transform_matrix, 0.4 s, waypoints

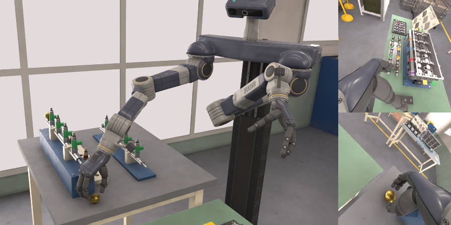R 742 -197 40, 0 0 -100, 99 -17 0, 42, tips 15 18 124, 23 76 126, 6 75 125, -10 40 66, -21 39 60. L 475 268 273, 66 -31 -68, -6 -93 36, 96, tips 15 12 123, 21 -106 124, 4 -106 125, -13 -107 122, -28 -104 102. Base. Camera 1414 557 647, -78 -54 -31, -58 81 4
right matrix: 0.172 0.985 -0.003 0.742 0.985 -0.172 0.003 -0.197 0.003 -0.003 -1.000 0.040; gripper: 0.042; thumb: 0.015 0.018 0.124; index: 0.023 0.076 0.126; middle: 0.006 0.075 0.125; ring: -0.010 0.040 0.066; little: -0.021 0.039 0.060
left matrix: 0.746 -0.063 0.663 0.475 0.196 -0.930 -0.310 0.268 0.636 0.361 -0.681 0.273; gripper: 0.096; thumb: 0.015 0.012 0.123; index: 0.021 -0.106 0.124; middle: 0.004 -0.106 0.125; ring: -0.013 -0.107 0.122; little: -0.028 -0.104 0.102
base: 0.000 0.000 0.000

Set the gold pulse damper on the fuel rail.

right matrix: 0.173 0.985 -0.001 0.742 0.985 -0.173 0.004 -0.196 0.004 -0.002 -1.000 0.023; gripper: 0.016; thumb: 0.015 0.025 0.124; index: 0.023 0.067 0.126; middle: 0.006 0.067 0.125; little: -0.021 0.039 0.059
left matrix: 0.745 -0.064 0.664 0.475 0.197 -0.930 -0.310 0.268 0.637 0.362 -0.680 0.273
